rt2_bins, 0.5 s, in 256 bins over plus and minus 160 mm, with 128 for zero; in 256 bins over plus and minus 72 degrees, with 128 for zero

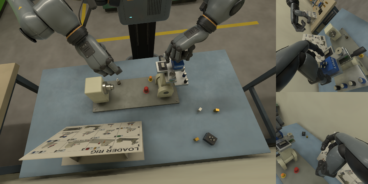R 505 -152 347, -13 35 -93, 94 34 0, 17, tips 17 23 107, 26 69 109, 6 44 75, -13 40 66. L 475 94 301, 24 -3 -97, -18 98 -7, 42, tips 16 -7 124, 27 -87 125, 6 -44 75, -13 -40 67. Base. Camera 792 -74 752, -40 -1 -92, 10 99 -5

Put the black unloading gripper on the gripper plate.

0 128 128 128 128 128 128 211 128 128 128 128 128 128 128 128 128 128 128 128 139 136 146 127 131 138 141 128 128 128 128 128 128 128 128 128 128 128 128 128 128 128
